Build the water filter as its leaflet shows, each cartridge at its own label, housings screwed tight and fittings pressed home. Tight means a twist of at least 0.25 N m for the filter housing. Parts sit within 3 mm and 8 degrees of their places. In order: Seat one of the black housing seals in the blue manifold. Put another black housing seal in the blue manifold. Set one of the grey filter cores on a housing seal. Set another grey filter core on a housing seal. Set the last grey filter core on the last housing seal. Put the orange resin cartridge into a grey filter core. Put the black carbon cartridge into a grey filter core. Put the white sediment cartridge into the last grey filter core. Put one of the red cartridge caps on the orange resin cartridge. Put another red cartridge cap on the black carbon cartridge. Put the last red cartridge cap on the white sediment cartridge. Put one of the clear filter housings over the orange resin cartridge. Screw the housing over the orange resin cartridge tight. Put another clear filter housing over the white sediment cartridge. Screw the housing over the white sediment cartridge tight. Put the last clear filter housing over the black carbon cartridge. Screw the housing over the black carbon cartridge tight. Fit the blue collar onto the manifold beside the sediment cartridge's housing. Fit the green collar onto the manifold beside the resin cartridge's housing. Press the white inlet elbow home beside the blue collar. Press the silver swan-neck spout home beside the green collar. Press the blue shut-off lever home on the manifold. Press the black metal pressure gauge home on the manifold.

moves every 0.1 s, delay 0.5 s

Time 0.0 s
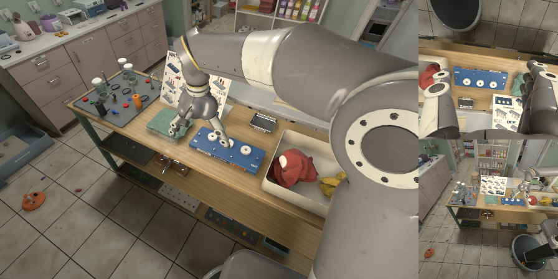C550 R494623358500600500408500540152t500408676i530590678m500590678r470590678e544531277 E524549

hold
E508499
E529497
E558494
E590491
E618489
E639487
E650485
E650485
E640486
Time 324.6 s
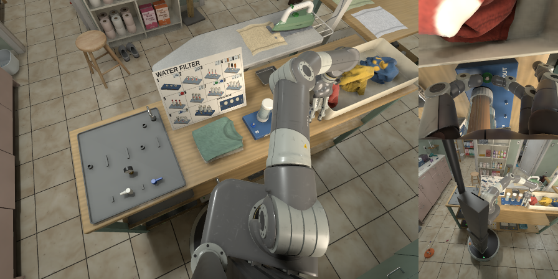C564 R628712404488599495525498403016t500477658i530600673m500516660r470600674e562612350 E512564

hold
Rt500501499m500497498
Rt500501500m500499500
Rt500498500m500502500
Rt500497500m500503500
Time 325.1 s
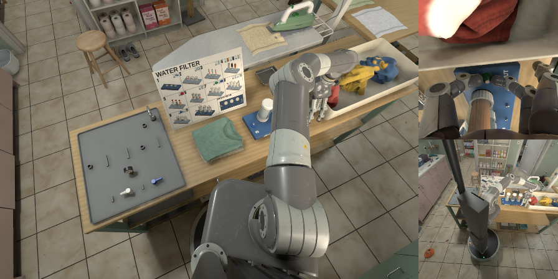C564 R628714404488599495525498403016t500477658i530600673m500516660r470600674e562613350 E512564

Rt500495500m500505500
Rt500495500i500512493m500508500r500512493
Rt500497500i500515491r500516491
Rt500499500i500515490r500516490
Ri500512492r500513490
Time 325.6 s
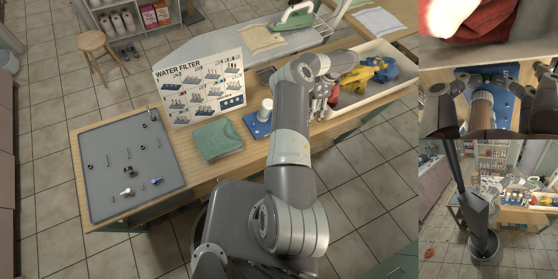C564 R628714404488599495525498403017t500477658i530600673m500517660r470600674e562613350 E512564

Ri500509494r500509492
Ri500507495r500507494
Ri500504496
hold
Ri500503497
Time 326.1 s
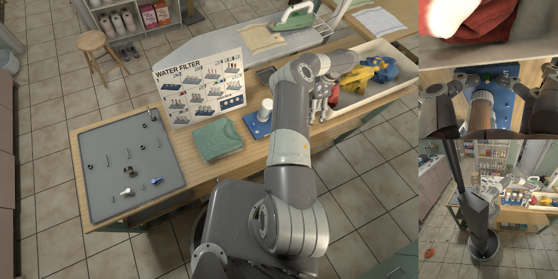C564 R628714404489599495525498403030t500472658i530614665m500525660r470616664e562613350 E512564

Ri500503497
Ri500503497
Ri500503497
Ri500503497
Ri500503497
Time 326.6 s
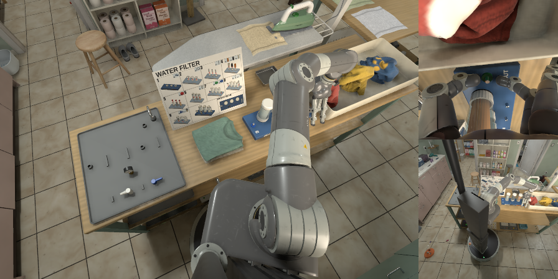C564 R628714404489599495525498403030t500472658i530619662m500526660r470624657e562613350 E512564

R500496499i500503497
R500489499i500503497
R500484500
R500483500
R500487500
Ri500506495
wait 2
Ri500505496
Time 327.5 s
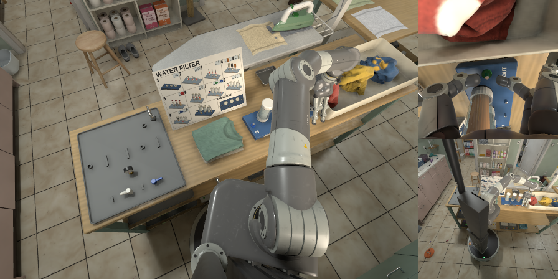C564 R628710403489599495525498403030t500472658i530616665m500526660r470624657e561610350 E512564

Ri500505496
Rt500493508i500505495m500508507
Rt500476517i500505495m500527517
Rt500453520m500550519
Rt500447512i500503497m500555510
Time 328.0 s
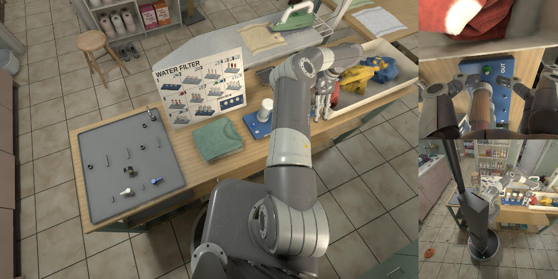C564 R628707403489599495525498403030t500472658i530618663m500526660r470624657e561608350 E512564

Rt500461503
Rt500480498m500518497
Rt500489497i500503497
Ri500503497
R500498500i500506495
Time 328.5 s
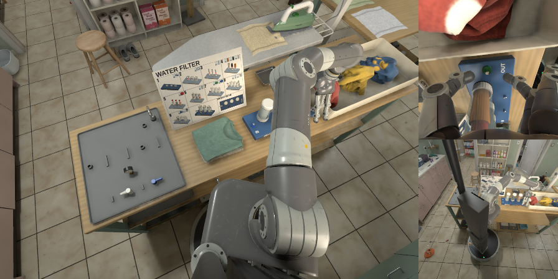C564 R628707403489599495525498403078t500451674i530620661m500552678r470624657e561608350 E512564

R500492500i500507494
R499483499500499500500t500503500m500496500
R493468497500497500500t500512500m500488500
R486457493499494500500
R474454487499487500500t500510499m500490499e468463496
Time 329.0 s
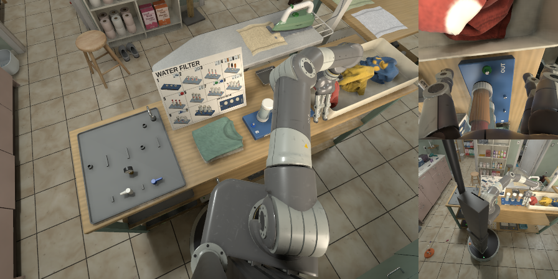C564 R628707403489599495525498403152t500409677i530618663m500590678r470624657e561608350 E512564

R463458481499482501500t500508499m500490499
R454467477499478501500t500507499m500489499
R449475474499475500500t500506500m500488500
R446482472498474500500t500507500m500487500
R445487471498473501500t500507500m500487501
